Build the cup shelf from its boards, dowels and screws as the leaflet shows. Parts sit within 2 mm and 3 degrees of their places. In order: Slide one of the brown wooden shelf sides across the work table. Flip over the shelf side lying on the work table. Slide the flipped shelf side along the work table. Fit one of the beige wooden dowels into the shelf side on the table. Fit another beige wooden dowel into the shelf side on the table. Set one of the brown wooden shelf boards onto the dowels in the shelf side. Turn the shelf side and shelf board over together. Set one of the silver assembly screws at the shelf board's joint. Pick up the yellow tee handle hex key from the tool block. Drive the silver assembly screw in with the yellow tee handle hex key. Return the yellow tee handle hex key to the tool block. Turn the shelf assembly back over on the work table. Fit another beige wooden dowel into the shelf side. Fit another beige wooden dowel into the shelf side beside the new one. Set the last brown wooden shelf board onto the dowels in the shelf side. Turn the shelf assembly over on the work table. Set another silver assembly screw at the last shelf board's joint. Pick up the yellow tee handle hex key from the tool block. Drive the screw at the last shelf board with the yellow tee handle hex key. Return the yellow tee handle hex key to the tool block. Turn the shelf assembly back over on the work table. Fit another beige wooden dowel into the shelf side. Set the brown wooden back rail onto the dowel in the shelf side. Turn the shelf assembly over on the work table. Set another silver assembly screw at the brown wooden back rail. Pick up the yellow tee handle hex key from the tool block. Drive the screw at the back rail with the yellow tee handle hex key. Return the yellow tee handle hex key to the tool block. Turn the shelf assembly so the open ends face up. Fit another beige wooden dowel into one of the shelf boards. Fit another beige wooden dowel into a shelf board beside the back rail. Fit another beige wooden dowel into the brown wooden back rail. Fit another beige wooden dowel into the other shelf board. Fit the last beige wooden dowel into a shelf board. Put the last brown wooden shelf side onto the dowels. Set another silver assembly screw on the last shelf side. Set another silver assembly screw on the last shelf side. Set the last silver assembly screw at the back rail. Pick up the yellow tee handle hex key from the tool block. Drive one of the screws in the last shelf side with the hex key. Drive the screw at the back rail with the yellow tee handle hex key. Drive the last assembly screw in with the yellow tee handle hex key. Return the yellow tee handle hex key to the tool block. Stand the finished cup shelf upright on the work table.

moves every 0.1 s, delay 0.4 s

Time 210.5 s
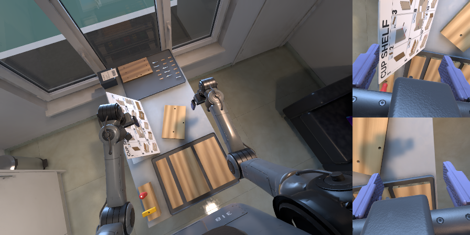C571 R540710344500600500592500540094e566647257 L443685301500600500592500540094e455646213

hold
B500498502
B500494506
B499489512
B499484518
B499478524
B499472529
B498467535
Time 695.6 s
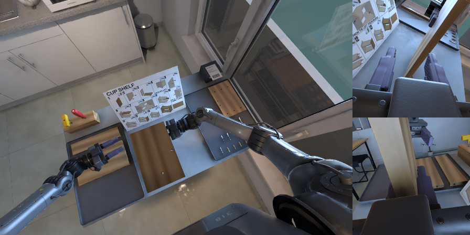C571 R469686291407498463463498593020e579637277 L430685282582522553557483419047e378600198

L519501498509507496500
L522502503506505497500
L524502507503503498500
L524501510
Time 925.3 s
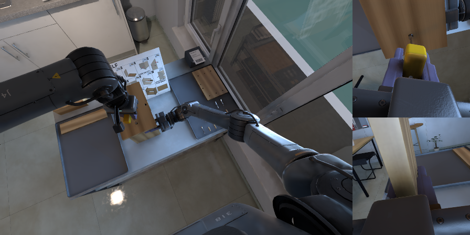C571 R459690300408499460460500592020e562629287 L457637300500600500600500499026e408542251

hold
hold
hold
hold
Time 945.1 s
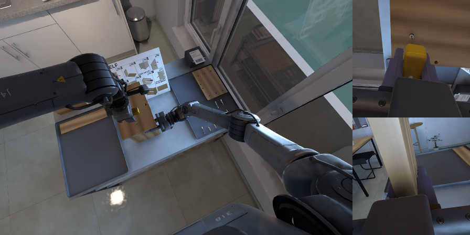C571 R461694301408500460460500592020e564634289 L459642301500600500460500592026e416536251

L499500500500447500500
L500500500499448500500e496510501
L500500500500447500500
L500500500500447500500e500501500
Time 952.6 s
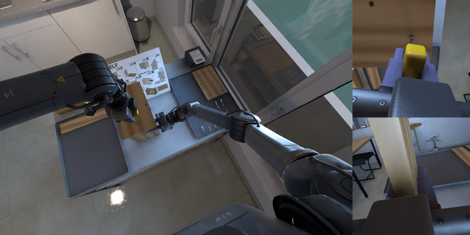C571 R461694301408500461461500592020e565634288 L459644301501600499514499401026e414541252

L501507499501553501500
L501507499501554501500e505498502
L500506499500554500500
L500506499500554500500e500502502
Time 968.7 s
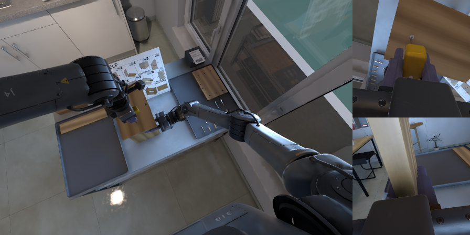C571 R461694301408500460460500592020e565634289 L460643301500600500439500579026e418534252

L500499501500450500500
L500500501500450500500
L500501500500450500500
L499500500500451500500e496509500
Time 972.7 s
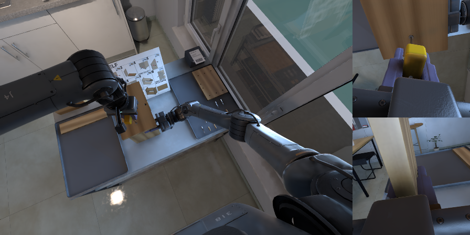C571 R461694301408499460460500592020e565634289 L459643301500600500600500504026e410549252

hold
L500503500
L499503500
hold
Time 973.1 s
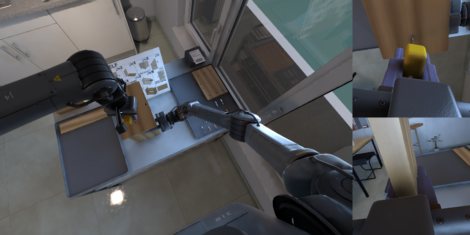C571 R461694301408499460460500592020e565634289 L459644301500600500600500507026e410549252

L499502500
hold
hold
hold
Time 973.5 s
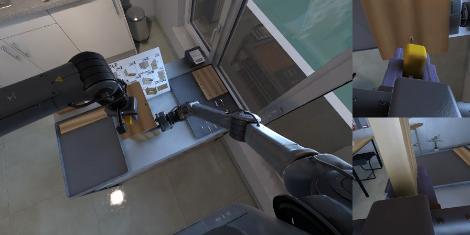C571 R461694301408499460460500592020e565634289 L459644301501600500600499507026e410550252

L500503500
L500505500500501501500
L500505500500507500500
L500505500500513500500e501497500
L500505500500516500500
L500505500501517500500
L500505499501513500500
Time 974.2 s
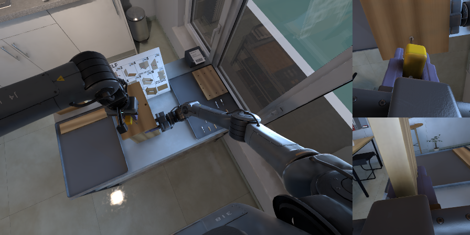C571 R461694301408499460460500592020e565634289 L459645301500600500600500505026e410550252

hold
L500505500500505500500
hold
hold
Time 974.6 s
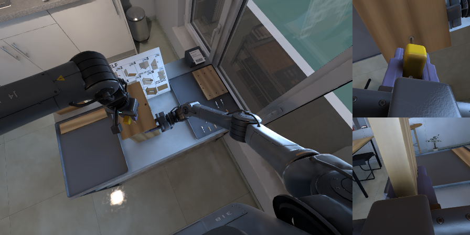C571 R461694301408499461461500592020e565634289 L459644301500600500599500487026e411548252

L501505499501512500500
L501505499501519500500
L501505500501521500500
L501505500500521500500
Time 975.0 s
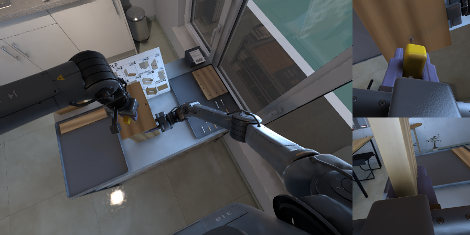C571 R461694301408499461461500592020e566634289 L459644301501600499599499486026e411548252

L501505500500521500500e503495501
L501505500501521500500
L501505499501521500500
L501505500501522500500
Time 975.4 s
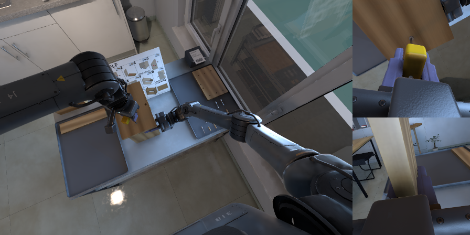C571 R461694301408499461461500592020e566634289 L459644301500600500594500466026e411547252

L500505500501522500500
L500505500500521500500
L500505500500521500500
L501505499501521500500
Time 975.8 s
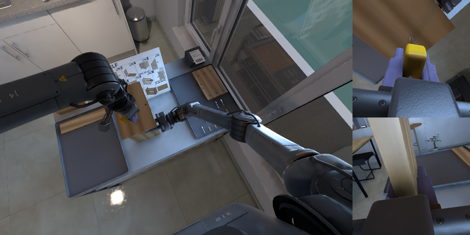C571 R461694301408500461461500592020e565634289 L459645301500600500582500443026e412546253

L501505499501521500500e502495500
L501505499501522500500
L501505500500522500500
L501505500500521500500
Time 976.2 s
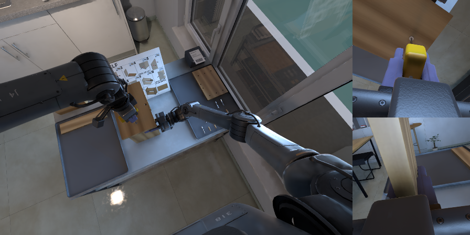C571 R461694301408500461461500592020e566634288 L459645301500600499565499424026e413544253

L501505500501521499500
L501505499501522499500
L501505499501522500500
L502505499501521500500e505495501
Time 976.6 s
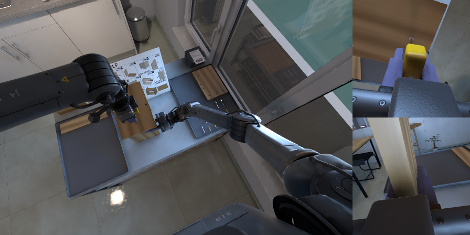C571 R461694301408500461461500592020e565634288 L459645301500600499543499410026e414542253

L502505500500521500500
L502505500500522500500
L502505499501522499500
L501505499501521499500
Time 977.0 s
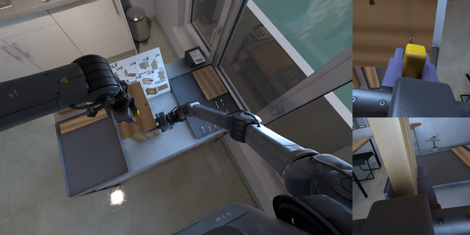C571 R461694301408500461461500592020e565634288 L459645301500600500518500402026e415541253

L501505500500521499500
L501505500500522500500
L502505499501522500500
L501506499501521499500e504496500
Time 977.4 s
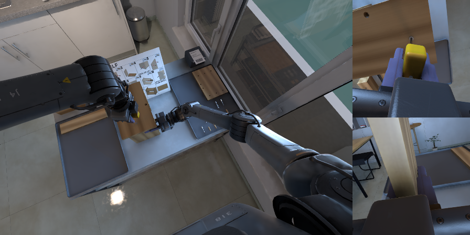C571 R461694301408500461461500592020e566634288 L459645301500600500492500400026e416538253

L501506499500521499500
L501506499500522500500
L501506499501522500500
L501506499501521499500
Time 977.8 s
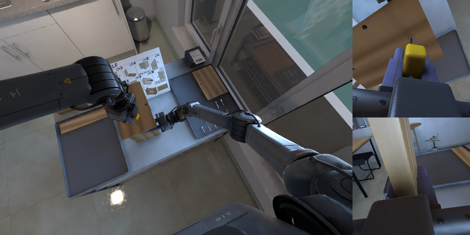C571 R461694301408500461461500592020e566634288 L459645301500600500467499406026e417537253

L501506499500521499500
L502506500500522500500
L502506499500523500500
L501506499501522499500e496506501
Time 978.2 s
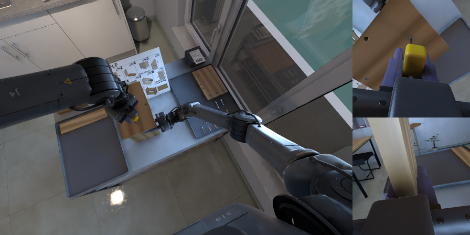C571 R461694301408500461461500592020e566634288 L459645301500600500444500417026e419534252

L501506499501517499500
L501506500501513500500
L502506500500511500500
L501506500500511500500
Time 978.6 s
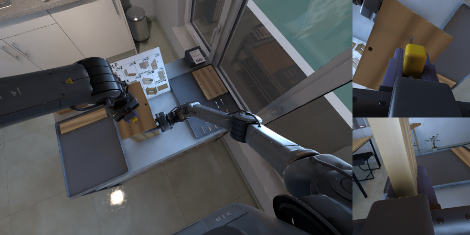C571 R461694301408500462462500592020e566634288 L459645301500600499425499434026e420533253

L501506499501511499500
L501506499501511499500
L502506499501511500500
L502506500500511500500
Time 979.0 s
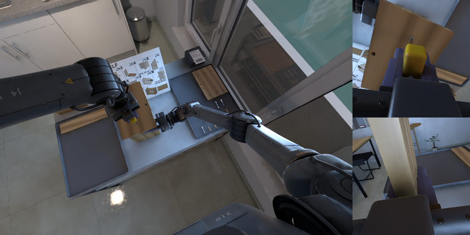C571 R461694301408500462462500592020e566634288 L459645301499600499417499444026e420534253

L501506500500511499500
L501506499501511499500
L502506499501511499500e497505501
L502506500501511500500
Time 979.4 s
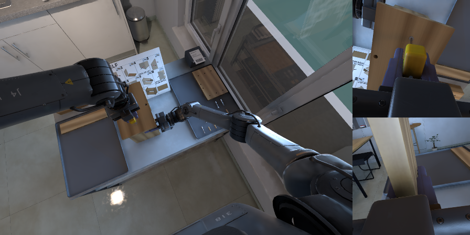C571 R461694301408500462462500592020e566634288 L459645301499600499412499452026e420533253

L502506500500515499500e496508501
L501506500500520499500
L501506499501522499500
L501506499501522499500
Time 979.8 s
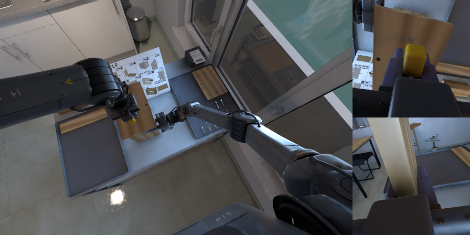C571 R461694301408500462462500592020e566634288 L459645301499600499409499459026e420534253

L501506500501522499500
L501505500500522500500e500503502
L502505499501518500500
L501505499501513500500
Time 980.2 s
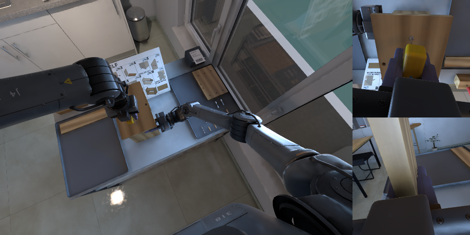C571 R461694301408500462462500592020e566634288 L459645301500600499402499480026e419534252

L501505500500512499500e497505501
L501505500500512499500
L502505499501511500500
L502505499501510500500
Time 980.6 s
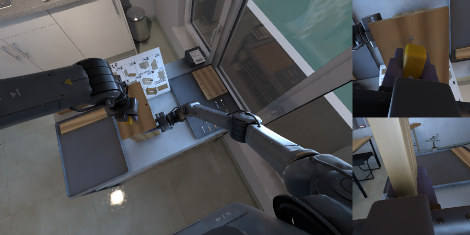C571 R461694301408500462462500592020e566634288 L459645301499600500400499500026e419534252

L501505500500509499500
hold
hold
L502505499
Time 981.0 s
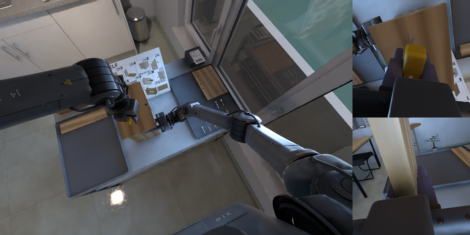C571 R461694301408500462462500592020e566634288 L459645301499600500400499509026e419535252

L502505499501507500500
L502505499501513500500
L502505499500519500500
L502505499500522499500
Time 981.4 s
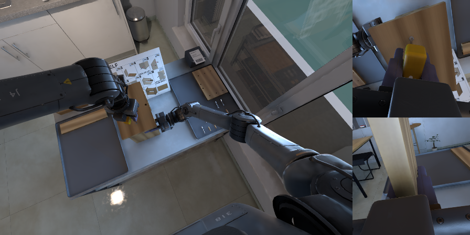C571 R461694301408500462462500592020e566634288 L459645301500600499401500511026e419535252

L501505499500522499500e499503501
L502505499500523499500e496507501
L502505500500523499500
L502506500500523499500
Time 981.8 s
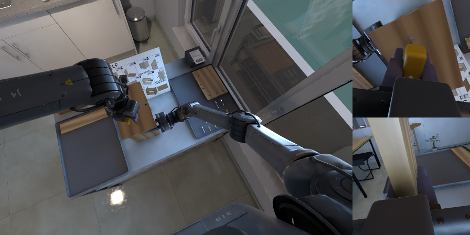C571 R461694301408500462462500592020e566634288 L459645301499600500403499525026e419534253

L502506499500523500500
L502506499501523500500
R501500500500500500500 L500500500500496500500
hold
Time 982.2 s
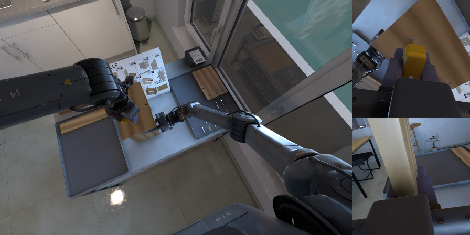C571 R461694301408500462462500592020e566634288 L459645301499600499413500549026e419535252

hold
hold
hold
hold
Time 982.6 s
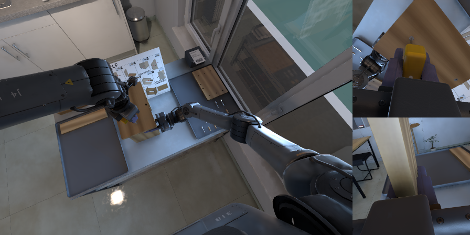C571 R461694301407500463463500593020e566635288 L459645301499600500416499554026e420534253

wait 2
L500498500
L500496500
L500493500500499500500
L499492500500498500500
L497492499500495500500
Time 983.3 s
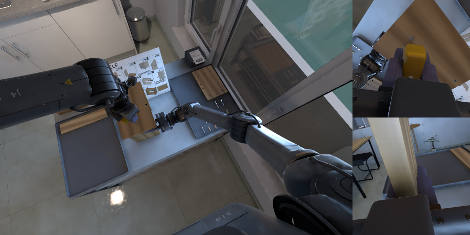C571 R461694301407499462462500593020e566635288 L459645301499600500416500554026e419534252

L495493499500491500500
L492495499500486500500
L491496498500484500500
L491496497500483500500
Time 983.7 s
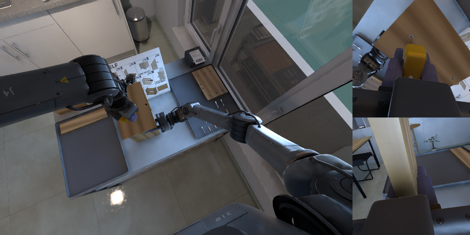C571 R461694301407499462462500593020e566635288 L459642301499600500415500552026e419533252

L490496498500483500500
L490496498500483500500e493499494
L490495498500483500500
L490495498500483500500
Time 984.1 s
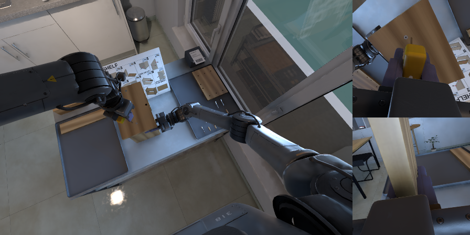C571 R461694301407499462462500593020e566635288 L455640300499600500406500533026e416533249

L490496498500483500500
L490496497500483500500
L490496496500483500500
L490497497500484500500
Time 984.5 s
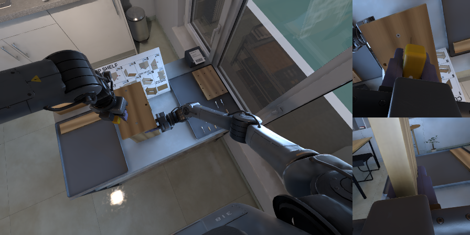C571 R461694301407499462462500593020e566635288 L451638299500600500400500506026e412533247

L490497498500484501500
L488499498500484501500
L486501498500483500500
L484503498500483500500e492502493
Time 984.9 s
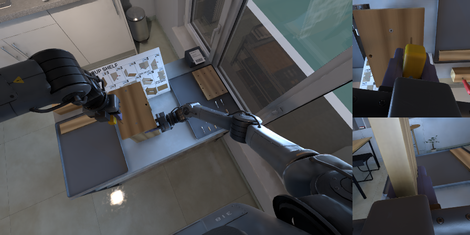C571 R461694301407498462462500593020e566635288 L447636297500600500402500480026e408534243

L484503498500483500500
L484503498500483500500
L483504498500483500500
L483504498500483500500
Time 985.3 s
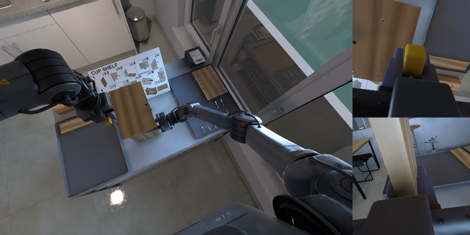C571 R461694301407498463463500593020e566635288 L441636297500600500410500456026e404535241

L483504498500483500500
L483504499500482500500
L484504499500483500500
L484503499500483501500
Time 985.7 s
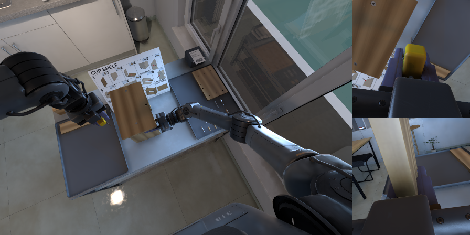C571 R461694301407498463463500593020e566635288 L433638296500600499425500433026e400537238

L484503499500483501500
L484504499500483500500e495503495
L484504499500483500500
L484504499500483500500
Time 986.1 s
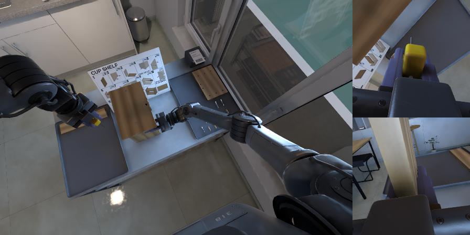C571 R461694301407498463462500593020e566635288 L426640295500600499446500416026e396540235

L485504499500484500500
L491502499500490500500
hold
hold
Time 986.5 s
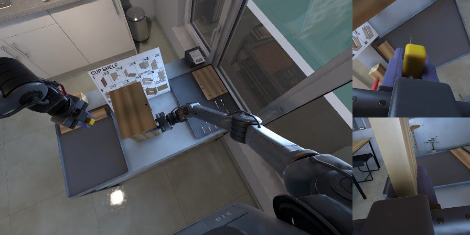C571 R461694301407498462462500593020e566635288 L419641295500600499470499405026e394542232

L500500500
hold
hold
hold
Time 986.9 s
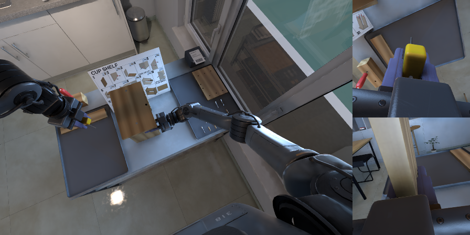C571 R461694301407498462462500593020e566635288 L416642294500600499482499402026e392544231

hold
hold
hold
hold
L499500500500498500500
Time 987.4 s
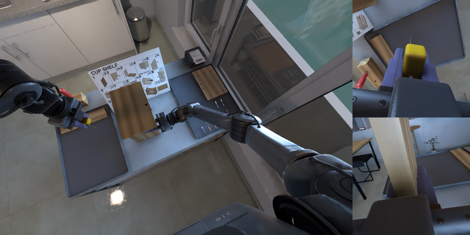C571 R461694301407498462462500593020e566635288 L416642294500600499482499402026e392544231

L493503500500492500500
L487507499500486500500
L486510499500483500500
L487512500500483500500
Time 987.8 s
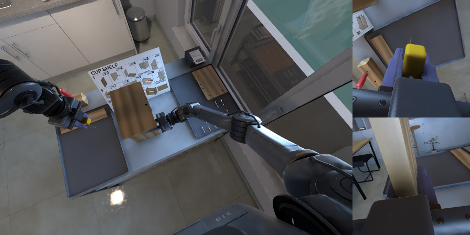C571 R461694301407498462462500593020e566635288 L416642294500600499482499402026e392544231

L487513500500483500500
L487514499500483500500
L488514500500483501500e498507500
L488514500500483501500
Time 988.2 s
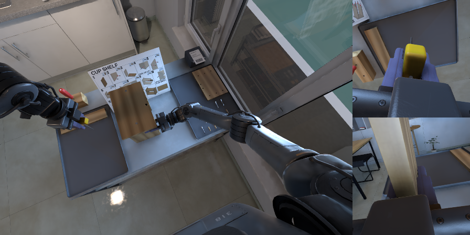C571 R461694301407498462462500593020e566635288 L411645294500600499500499400026e390547230

L488514500500483500500
L487514500500482500500
L487514501501482500500
L487514500501483500500
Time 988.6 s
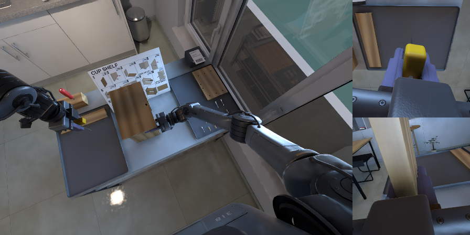C571 R461694301407498462462500593020e566635288 L405651294500600499527499404026e389551229

L487514499500483500500
L488514500500483500500
L488515500500483500500
L487514500500483500500
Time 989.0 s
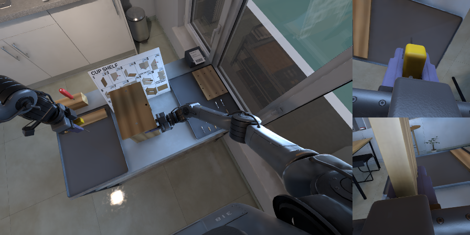C571 R461694301407498462462500593020e566635288 L400658294500600500552499415026e388556229

L488513500500483500500e500507501
L489513500500484501500
L488513500500484501500
L487515500500483500500
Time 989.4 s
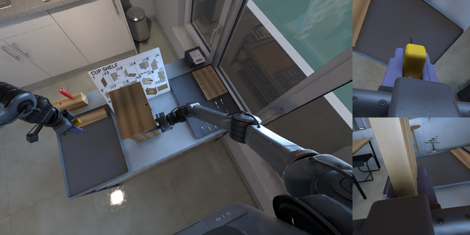C571 R461694301407498462462500593020e565635288 L394665294501600500573499431026e387562229

L487515500500483500500
L488515500500483500500
L489515500501483500500
L490516500501483500500
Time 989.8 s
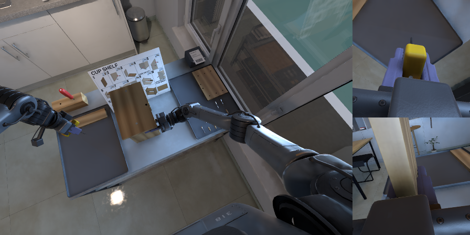C571 R461694301407498462462500593020e565635288 L389671294500600499588500452026e387566229

L491517498500483500500
L493518497500483500500
L493518496500483500500
L493518496500482501500
